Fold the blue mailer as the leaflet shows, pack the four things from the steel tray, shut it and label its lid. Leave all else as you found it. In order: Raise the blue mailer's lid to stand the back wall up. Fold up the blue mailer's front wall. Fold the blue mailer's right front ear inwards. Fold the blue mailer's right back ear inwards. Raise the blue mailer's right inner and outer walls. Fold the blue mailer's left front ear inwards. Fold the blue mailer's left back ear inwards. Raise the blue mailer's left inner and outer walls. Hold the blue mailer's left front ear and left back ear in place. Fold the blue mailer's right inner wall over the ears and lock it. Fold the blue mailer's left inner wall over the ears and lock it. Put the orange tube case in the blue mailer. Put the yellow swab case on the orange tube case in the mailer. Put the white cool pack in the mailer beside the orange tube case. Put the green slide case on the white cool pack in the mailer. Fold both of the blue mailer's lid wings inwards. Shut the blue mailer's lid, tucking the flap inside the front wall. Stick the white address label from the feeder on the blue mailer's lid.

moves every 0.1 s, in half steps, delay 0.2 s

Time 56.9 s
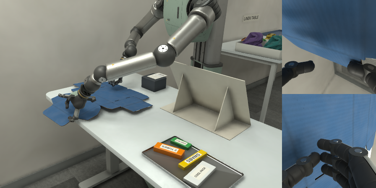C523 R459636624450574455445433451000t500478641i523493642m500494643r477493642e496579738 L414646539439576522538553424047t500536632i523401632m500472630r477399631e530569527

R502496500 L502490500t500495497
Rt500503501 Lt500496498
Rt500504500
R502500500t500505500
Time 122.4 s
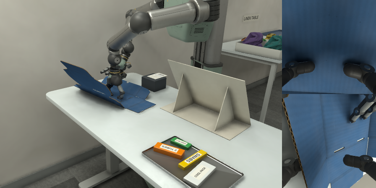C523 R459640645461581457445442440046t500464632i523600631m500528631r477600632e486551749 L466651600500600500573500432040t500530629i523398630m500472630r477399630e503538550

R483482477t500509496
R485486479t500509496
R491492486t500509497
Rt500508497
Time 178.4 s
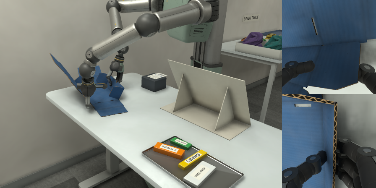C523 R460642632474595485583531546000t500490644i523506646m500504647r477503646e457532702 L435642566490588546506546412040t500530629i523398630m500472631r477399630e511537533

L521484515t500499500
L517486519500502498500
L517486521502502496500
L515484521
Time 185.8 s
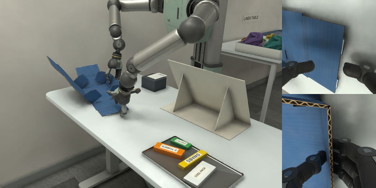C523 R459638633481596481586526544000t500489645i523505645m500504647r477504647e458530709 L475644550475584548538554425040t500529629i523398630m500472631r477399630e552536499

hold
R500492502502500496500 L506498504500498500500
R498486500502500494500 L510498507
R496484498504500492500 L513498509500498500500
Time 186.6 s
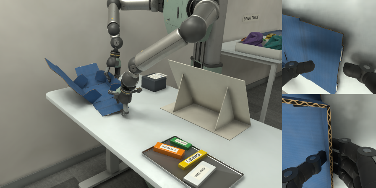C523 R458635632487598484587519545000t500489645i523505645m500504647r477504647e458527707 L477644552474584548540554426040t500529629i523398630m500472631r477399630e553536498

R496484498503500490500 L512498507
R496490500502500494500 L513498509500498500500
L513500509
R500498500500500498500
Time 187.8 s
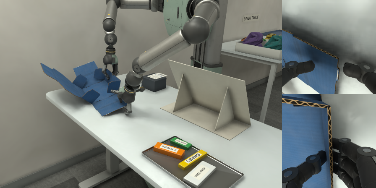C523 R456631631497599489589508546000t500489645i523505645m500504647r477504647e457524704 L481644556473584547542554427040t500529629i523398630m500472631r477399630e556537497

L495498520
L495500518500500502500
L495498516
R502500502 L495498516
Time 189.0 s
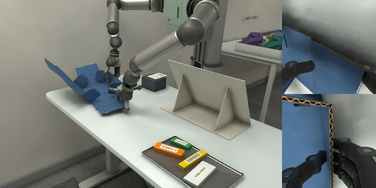C523 R458636632487598484587519545000t500489645i523506646m500504647r477503647e458527707 L477644562472583548542555428040t500529629i523398630m500472631r477399630e551538499

R506516500501500512500 L500498502
R504516500501500510500e499508478 L500498502
R504516500503500510500 L500496504e492496502
R504516500503500512500 L500496504502500500500
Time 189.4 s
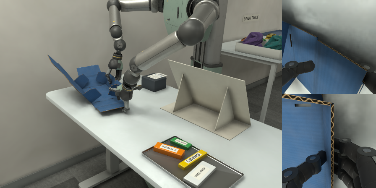C523 R459639632479596484585526545000t500489645i523506646m500504647r477503646e458530706 L477644563472583548541556428040t500529629i523398630m500472631r477399630e551539499

hold
Lt500501500
R502500502
hold
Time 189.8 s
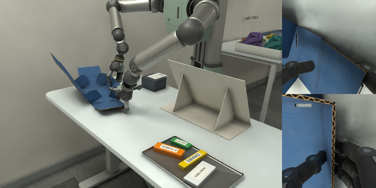C523 R460642632473595484583531546000t500489645i523506646m500504647r477503646e457532702 L477644563472583549541556428040t500530629i523398630m500472631r477399630e551538499

hold
R500502500
Lt500499500
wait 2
Lt500499499
R500504500
Lt500499499
hold
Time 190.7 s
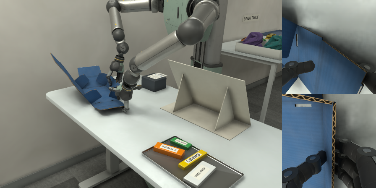C523 R460642632473595484583531546000t500489645i523506646m500504647r477503646e457532702 L477644563472583549541556428040t500530629i523398630m500472631r477399630e551538499

hold
L494488504
L486478507498500500500
Ri500490495r500488494 L484474509498502500500
R500502502 L485474513498504498500t500499500
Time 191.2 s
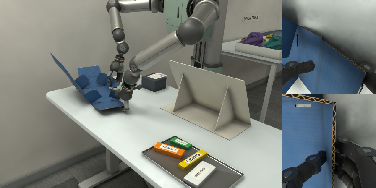C523 R460642632473595484583531546000t500489645i523506646m500504647r477503646e457532702 L476643563472583549541556428040t500530629i523398630m500472631r477399630e551538499

L483476517496508498500
L483478517494510498500
R502504502 L481478519492510496500
L483480523492512494500
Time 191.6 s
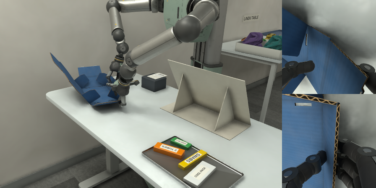C523 R459642632473595484583531545000t500489645i523506646m500504647r477502646e457532702 L473638566474584548539555426040t500530629i523398630m500472631r477399630e547535501

L483480525490510495500e453478525
L481480523488508497500
R500502502 L481480521488506497500
L481480521490502495500t500498500
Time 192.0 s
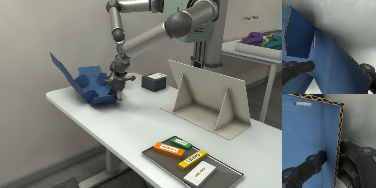C523 R459643632473595485583531545000t500489645i523507646m500504647r477502646e457532702 L469634570480587545535549420040t500530629i523398630m500472631r477399630e539531505

L483482523490500495500
R502504502 L485484525490500497500
L485484525488500497500
L483484525488498495500
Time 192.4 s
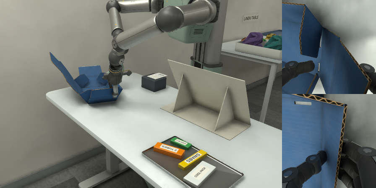C523 R459643632473595485584531545000t500489645i523507646m500504647r477502646e457533702 L465631574485591538534541415040t500530629i523398630m500472631r477399630e530528510

L481486525488496495500
L481488525486496495500t500499500
L482490527486498495500
Ri500488494r500490494 L483492525486498495500e457482553
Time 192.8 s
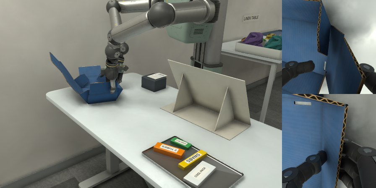C523 R459643632473595484584532545000t500489645i523507646m500504647r477502646e457533702 L461628579487595529537532413040t500529629i523398630m500472631r477399630e523525517

R500504500 L488492527486496493500
L488492529486496493500
L488496527486498495500
L486498527484498495500
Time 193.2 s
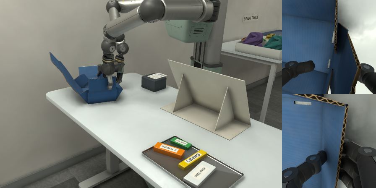C523 R459643632473595485583531545000t500489645i523507646m500504647r477502646e457532702 L457626584492598518540520411040t500529629i523398630m500472631r477399630e513521528

L486500527484496493500t500499500
L487502525486496493500t500500499
L493502516
hold
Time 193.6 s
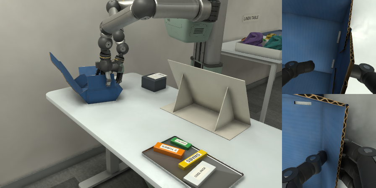C523 R459643632473595485584532545000t500489645i523507646m500504647r477502646e457532702 L454626590496600507543508410040t500529629i523398630m500472631r477399630e505520541

Lt500499500
hold
hold
hold
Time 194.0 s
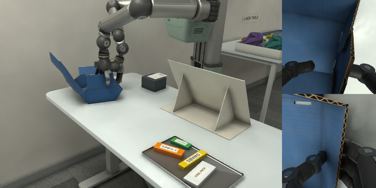C523 R459643632473595485583532545000t500489645i523507646m500504647r477502646e457532702 L453626592498600503544504410040t500530629i523398630m500472631r477399630e503520545

L503494490504502502500
R502502500 L507488482508506504500
L509486475512506505500
L509484473512506505500
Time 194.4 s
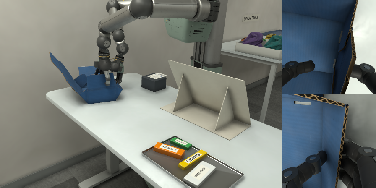C523 R459643632473595484584532545000t500489645i523507646m500504647r477502646e457532702 L453625591497600505543506410040t500530629i523398630m500472631r477399630e504520544

L510482469512502505500t500499500
R500500502500498500500 L512480465512496505500
L514478461510494505500
L514474461510494505500e537488452
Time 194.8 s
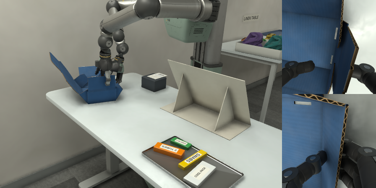C523 R459643632473595484584531545000t500489645i523507646m500504647r477502646e457532702 L454622586494599514540515409040t500530629i523398630m500472631r477399630e510519532

R502498500 L512466461510488503500
Ri500487493r500491495 L510460461508482504500
R504498498 L506452462506476504500t500501500
L504450464506474502500
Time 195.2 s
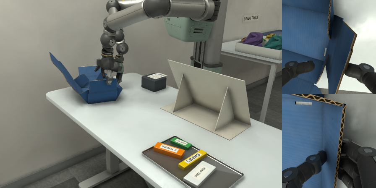C523 R459643632473595484583532545000t500489645i523507646m500504647r477502646e457532702 L457615576488597521546524415040t500529629i523398630m500472631r477399630e519516521

R506498496 L505466478512476495500
R508498494500498500500 L507488490518478491500
R508498492 L508500494520480491500
R506498492500498500500 L508500494522478491500
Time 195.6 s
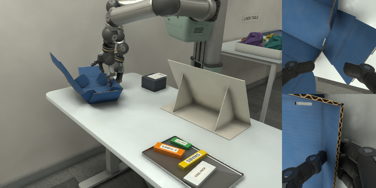C523 R459642631473595484583531546000t500489645i523507646m500504647r477502646e457532702 L458607570484595526561530427040t500530629i523398630m500472631r477399630e528514513

R508498492 L510498493524478491500
R509498489500498500500 L512496493524478491500
R509500487500496500500 L510496493524478491500
R509500485 L510498493522478491500
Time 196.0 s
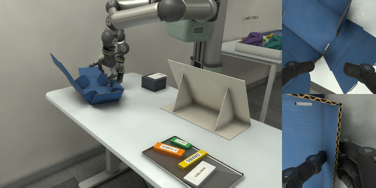C523 R460642630473595484583531546000t500489645i523507646m500504647r477502646e457532700 L459607569486592538573535441040t500530629i523398630m500472631r477399630e533519508

R511500485502498500500 L510498493522478491500
R509500485502496500500 L510498493522480491500e523516485
R509500485500496500500 L510498491524478491500
R511500485 L508496494524478491500
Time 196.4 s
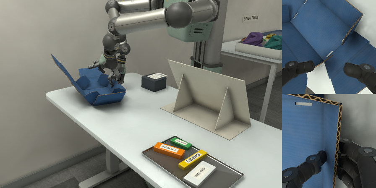C523 R463642626473595484582531548000t500489645i523507646m500504647r477502646e457533696 L461607567484584551585538463040t500530629i523398630m500472631r477399630e540523504

R513500485500498500500 L510498493524478491500
R511500485500496500500 L510500495522478491500
R511500483500496500500 L510500497522478491500
R509500485 L508498498524478491500
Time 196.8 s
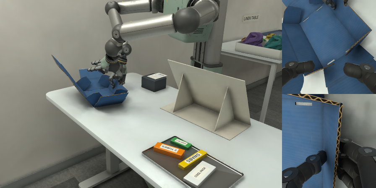C523 R465642623474595483581531550000t500489645i523507646m500504647r477502646e457534693 L463606566481576563592536485040t500530629i523398630m500472631r477399630e546528500

R509500485500498500500 L508500496524478493500
R509500487500496500500 L510500493522478493500
R509500489 L510498495522478491500
R508502492500498500500 L510498495524478491500
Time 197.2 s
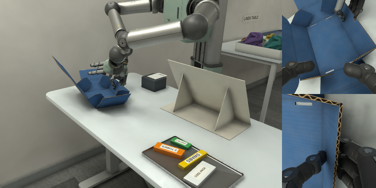C523 R467642619474595483580531552000t500489645i523507646m500504647r477502646e457535689 L464606565474566571595531507040t500530629i523398630m500472631r477399630e554533497

R508502492 L510498495524480491500
R508500492500498500500 L510498497522480491500
R506500494 L510498497522478491500
R506500494500498500500 L510498497522478493500
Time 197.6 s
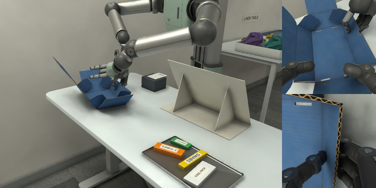C523 R468642617474595482579531553000t500489645i523507646m500504647r477502646e457535687 L466606563466555576594521527040t500530629i523398630m500472631r477399630e562538496

L506498500512488495500
hold
L500498504500500500500
hold
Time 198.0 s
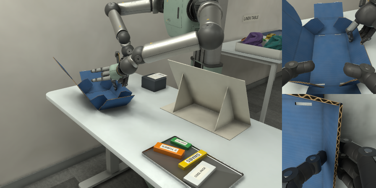C523 R469642615474595482579531553000t500489645i523507646m500504647r477502646e457535685 L467606562460548578591512540040t500530629i523398630m500472631r477399630e569541495

Rr500491496
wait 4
Lt500503502m500497502
Lt500519509m500480510
Lt500543509i500498498m500452510r500498498
Lt500561499i500499499m500435498r500499498
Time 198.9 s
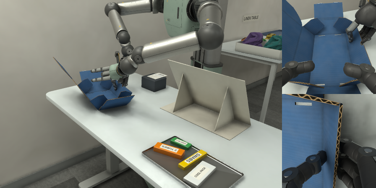C523 R469642615475595482579531553000t500489645i523507646m500504647r477502646e457535685 L467606563460548578591512540041t500530629i523398630m500472631r477399630e569541495

Lt500555490i500499498m500444488
Li500499498
Lt500518490r500497496
Lt500510493
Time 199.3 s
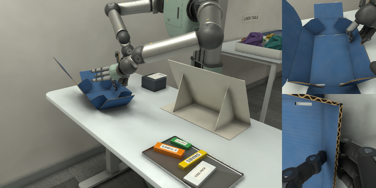C523 R469642615475595482579531553000t500489645i523507646m500504647r477502646e457535685 L467606563460548578591512540126t500582637i523399630m500410637r477400632e569541495

hold
Rt500509496i500493497m500494497r500496498
Rt500499500i500499500m500499500r500499500
Ri500501500m500501500r500501500
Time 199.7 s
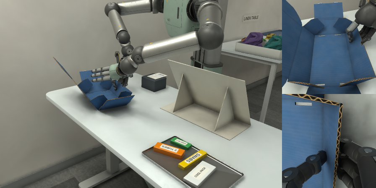C523 R469642615475595482579531553000t500489645i523507646m500504647r477502646e457535685 L467606563460548578591512540126t500601626i523401633m500398629r477401633e569541495

hold
Rt500499500i500501500m500501500r500501500
Ri500501500m500501500r500502500
Rt500495500i500505500m500505500r500506500
Rt500491500i500509500m500512500r500513500 L502498504
Rt500487499i500512500m500514499r500515500
Rt500487500i500513501m500515500r500516501
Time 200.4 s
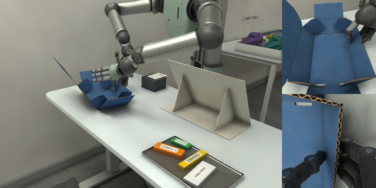C523 R469643615475595482579531553003t500486645i523510646m500507647r477505646e457535685 L467606563460548578591512540126t500602625i523401633m500398629r477401633e569541495

Rt500488500i500513501m500513500r500514501
Rt500488500i500513500m500513500r500513500
Rt500488500i500513500m500512500r500513500
Rt500487500i500513500m500512500r500513500
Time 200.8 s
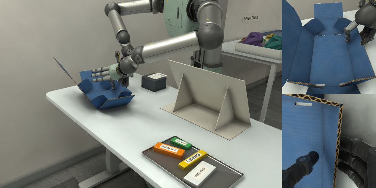C523 R469643615475595482579531553032t500473645i523523647m500523647r477522647e457536685 L467606563460548578591512540126t500602625i523401633m500398629r477401633e569541495

Rt500491500i500509500m500509500
Rt500495500i500505500
Rt500499500
hold
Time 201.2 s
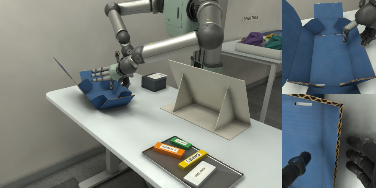C523 R469643615475595482579531553058t500460645i523538647m500536647r477537647e457536685 L467606563460548578591512540126t500602625i523401633m500398629r477401633e569541495

hold
hold
R504488504e500486496 L500502504
R510466505 L500510506
R515450509 L498516508
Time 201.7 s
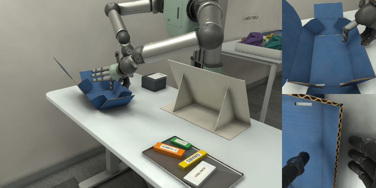C523 R469642615475595482579531553062t500459645i523539647m500538647r477539647e457535685 L467606563460548578591512540126t500602625i523401633m500398629r477401633e569541495

R515446511 L499518510
R513446511 L497514510500498500500
R511444509 L499514510
R503452514500506498500 L499514510
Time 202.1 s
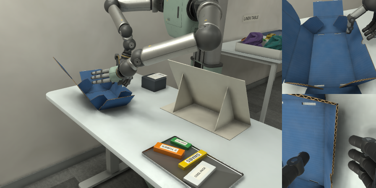C523 R472632617475595482578531553062t500459645i523539647m500539647r477539647e456529686 L466610564460548578591512540126t500602625i523401633m500398629r477401633e567543495

R487464523500518492500 L500516508
R478474531497526488500 L500516508
R474474534497530488500 L501516510
R474476534497530486500 L501514510502500500500
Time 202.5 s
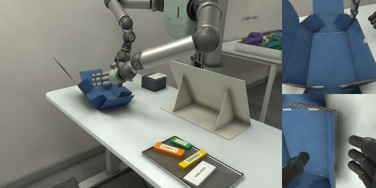C523 R471623620477596483584528546062t500459645i523539647m500539647r477539647e456522689 L466613566459548578591512540126t500602625i523401633m500398629r477401633e566545496

R474476530497530486500 L500514508
R474476530497530488500 L500514508
R476474531497530488500e508482544 L498514508500498502500
R476474531495532486500 L499514510e488504503
